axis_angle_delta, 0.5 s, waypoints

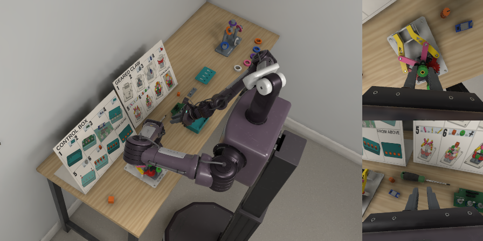R 434 -215 117, 69 17 -71, 23 -97 -1, 19. L 416 53 84, 0 0 -100, -59 -80 0, 25. Base. Camera 35 915 1674, 18 -58 -79, -88 -45 13

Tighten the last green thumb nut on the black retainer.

right position: 0.0 0.0 0.0
left position: -0.1 0.1 -0.1; rotation: 0.00 0.00 -1.00 66.9; gripper: 2.1
base: 0.0 0.0 0.0
